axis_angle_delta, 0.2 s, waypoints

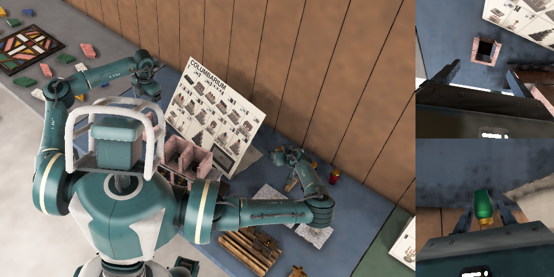R 533 -431 37, 68 33 -66, -43 90 0, 55. L 531 95 191, 1 0 -100, -51 -86 -1, 104. Base. Camera -551 -299 1308, 65 9 -75, 19 -98 4

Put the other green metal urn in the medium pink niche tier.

right position: 0.0 0.0 0.6; rotation: -0.45 0.81 0.39 7.2
left position: 0.0 0.0 0.0
base: 0.0 0.0 0.0
